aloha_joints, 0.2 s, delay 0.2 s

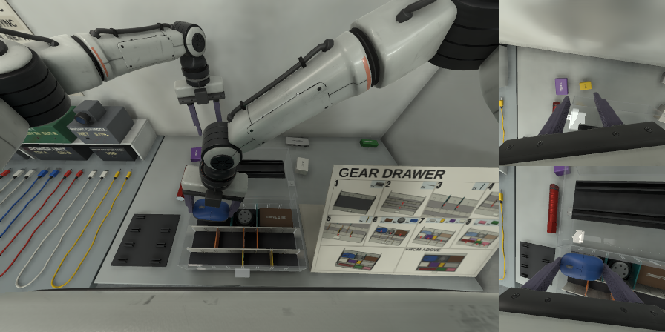R joints 115 -4 -122 104 108 -40 97, 335 105 76, 1 24 -97, -2 -97 -24, 98. L joints 98 15 -104 52 103 -85 52, 606 139 137, 0 0 -100, 26 -96 0, 58. Torso joints 394. Base. Head 0 52. Camera 145 0 516, 62 0 -79, 0 -100 0
[1.707, 0.253, -1.814, 0.910, 1.802, -1.487, 0.899, 0.46, 2.001, -0.066, -2.122, 1.824, 1.881, -0.704, 1.697, 0.77, 0.394, 0.000, 0.000, 0.000, 0.001, 0.907]

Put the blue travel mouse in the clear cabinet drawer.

[1.707, 0.253, -1.814, 0.910, 1.802, -1.487, 0.899, 0.46, 1.999, -0.069, -2.121, 1.820, 1.883, -0.707, 1.693, 0.88, 0.394, 0.000, 0.000, 0.000, 0.003, 0.906]
